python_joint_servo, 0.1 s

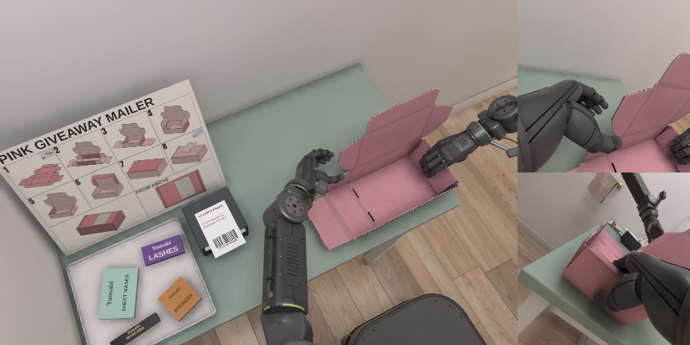R joints 87 35 -134 80 2 36 62, 489 -102 808, -1 27 -96, -2 96 27, 21, tips 14 35 103, 18 68 105, 4 69 105, -10 68 102, -23 73 92. L joints 54 55 -72 84 133 -29 5, 574 172 917, -12 -88 -47, -99 8 10, 45, tips 13 -10 104, 18 -68 106, 3 -68 105, -10 -69 102, -23 -70 91. Torso joints 731. Base. Camera 296 489 1738, 38 -17 -91, -43 -90 0
right.servo_j([1.518, 0.604, -2.334, 1.404, 0.038, 0.622, 1.085])
right.gripper.move(0.021)
right.move_thumb(0.014, 0.035, 0.103)
right.move_index(0.018, 0.068, 0.105)
right.move_middle(0.004, 0.069, 0.105)
right.move_ring(-0.010, 0.068, 0.102)
right.move_little(-0.023, 0.073, 0.092)
left.servo_j([0.935, 0.964, -1.253, 1.467, 2.326, -0.500, 0.082])
left.gripper.move(0.045)
left.move_thumb(0.013, -0.010, 0.104)
left.move_index(0.018, -0.068, 0.106)
left.move_middle(0.003, -0.068, 0.105)
left.move_ring(-0.010, -0.069, 0.102)
left.move_little(-0.023, -0.070, 0.091)
torso.move(0.731)
base.move(0.000, 0.000, 0.000)

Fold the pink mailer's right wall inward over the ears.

right.servo_j([1.516, 0.605, -2.332, 1.404, 0.039, 0.624, 1.083])
right.gripper.move(0.006)
right.move_thumb(0.013, 0.049, 0.097)
right.move_index(0.018, 0.058, 0.104)
right.move_middle(0.004, 0.066, 0.105)
right.move_ring(-0.010, 0.066, 0.101)
right.move_little(-0.023, 0.075, 0.091)
left.servo_j([0.968, 1.038, -1.289, 1.589, 2.221, -0.509, 0.062])
left.move_middle(0.003, -0.069, 0.105)
left.move_little(-0.023, -0.071, 0.091)
